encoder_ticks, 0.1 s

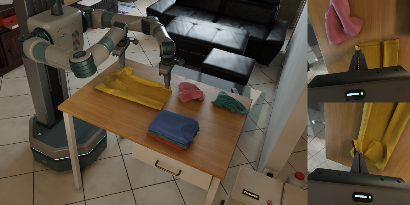R joints 99 17 -83 115 -76 82 -87, 447 62 876, -7 22 -97, 10 -97 -23, 2. L joints 95 12 -88 66 -94 100 -124, 733 88 823, 4 15 -99, 5 -99 -15, 4. Torso joints 505. Base. Camera 1188 -1152 1728, -31 72 -62, 89 45 7
3180,2237,1107,3354,1186,2979,1061,2,3125,2190,1043,2801,975,3185,635,4,505,0,0,2048

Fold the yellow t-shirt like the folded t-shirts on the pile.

3144,2311,1122,3392,1191,2978,944,0,3125,2158,1031,2784,962,3188,644,0,505,0,0,2048
